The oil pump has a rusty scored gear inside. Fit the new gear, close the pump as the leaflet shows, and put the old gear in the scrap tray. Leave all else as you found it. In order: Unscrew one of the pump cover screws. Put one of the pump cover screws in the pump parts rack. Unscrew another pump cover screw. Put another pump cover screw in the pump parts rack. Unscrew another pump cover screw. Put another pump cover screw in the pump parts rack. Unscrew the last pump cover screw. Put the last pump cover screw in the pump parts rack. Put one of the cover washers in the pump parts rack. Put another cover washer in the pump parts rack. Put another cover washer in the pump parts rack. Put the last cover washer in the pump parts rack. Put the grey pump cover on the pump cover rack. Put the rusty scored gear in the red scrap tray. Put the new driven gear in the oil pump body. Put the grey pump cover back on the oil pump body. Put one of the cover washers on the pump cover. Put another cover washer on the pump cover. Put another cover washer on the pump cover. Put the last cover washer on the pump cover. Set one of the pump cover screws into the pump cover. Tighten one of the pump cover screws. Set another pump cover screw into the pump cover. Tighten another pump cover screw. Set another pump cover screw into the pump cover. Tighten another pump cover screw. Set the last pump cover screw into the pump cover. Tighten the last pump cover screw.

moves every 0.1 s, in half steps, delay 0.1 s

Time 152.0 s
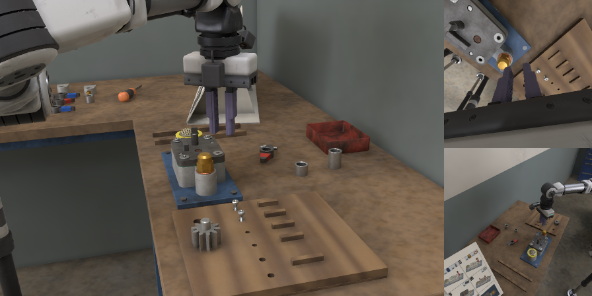C521 R496566439500600500588500452018e449514362

R487498554500602500500e541500524
R487498554500602500500e545504525
R486500556500602500500e548506528
R484502556500604500500e541492530
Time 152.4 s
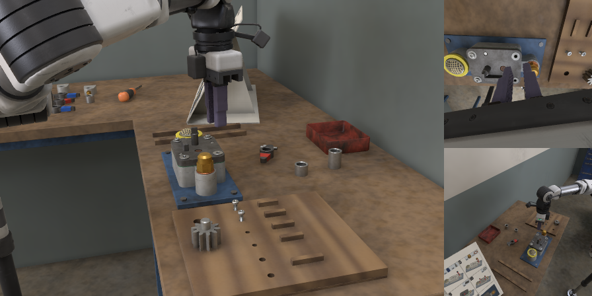C521 R494566449500600500541500409018e456514366

R484504556500604500500e539492532
R485506554500602500500e542502535
R485510554500602500500e542506535
R485516552500602500500e542506535
